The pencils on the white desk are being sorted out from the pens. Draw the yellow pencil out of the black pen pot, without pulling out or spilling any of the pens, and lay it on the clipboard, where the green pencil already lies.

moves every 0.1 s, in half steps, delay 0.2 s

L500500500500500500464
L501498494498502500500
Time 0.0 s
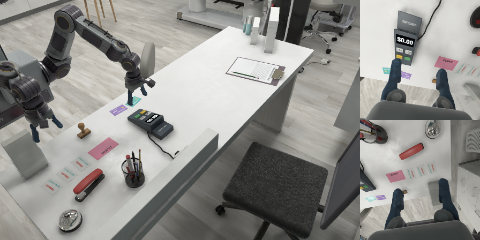C542 R379664417500600500437500423072e316600418 L444688492500600500436500423072e389601507

L502494484496504497500
L507488463493510495500
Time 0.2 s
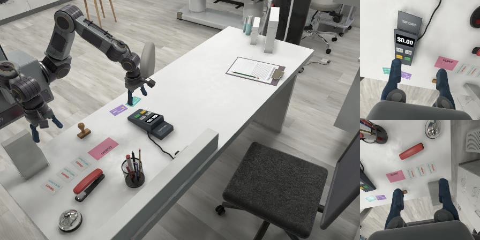C542 R379664417500600500437500423072e316600418 L444688492500600500436500423068e389601507

L510480441487516490500
L515474419482522487500
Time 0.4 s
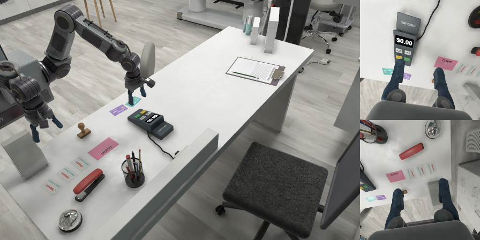C542 R379664417500600500437500423072e316600418 L444687490501600498435499424052e389601507

L518470399478528483500
L521470390474530482500
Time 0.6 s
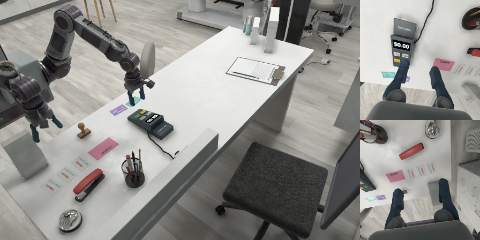C542 R379664417500600500437500423072e316600418 L445685484504600494431498428036e389601507

L520472382472532480500
L520476380472532480500
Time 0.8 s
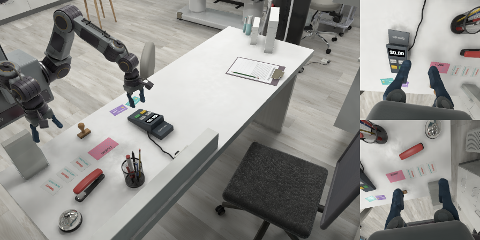C542 R379664417500600500437500423072e316600418 L446683475508599487425497434036e389601506

L520478380472532480500
L520482384472532482500
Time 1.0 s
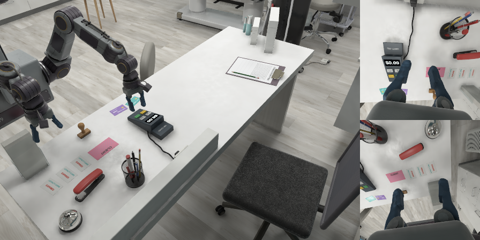C542 R379664417500600500437500423072e316600418 L449680463513596477418497443036e390602505

L519486390474530482500
L515490401476528485500
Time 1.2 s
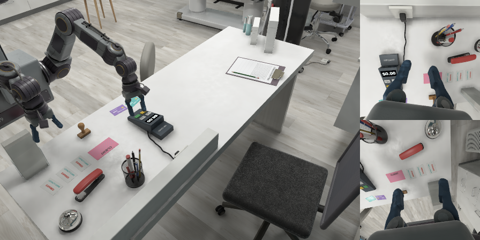C542 R379664417500600500437500423072e316600418 L450679456514595471414497449036e391603503

L513492417480524485500
L511496435484518488500
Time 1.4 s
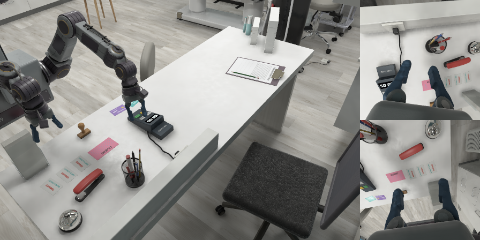C542 R379664417500600500437500423072e316600418 L451678445516591462409498458036e393605501

L508498455489512492500
L504500470493508495500
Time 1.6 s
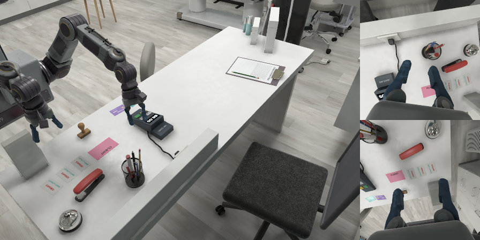C542 R379664417500600500437500423072e316600418 L452677441517589458408499462036e395607500

hold
hold
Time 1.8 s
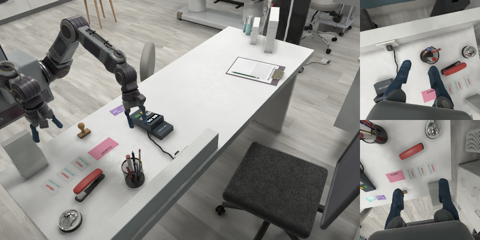C542 R379664417500600500437500423072e316600418 L453677438517588456407500464036e396608499

hold
hold
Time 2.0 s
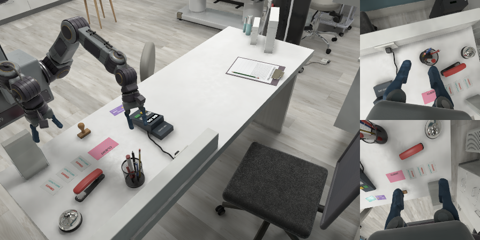C542 R379664417500600500437500423072e316600418 L453677438517588455406500465036e396608498

L498512500494498499500
L494528497490498499500
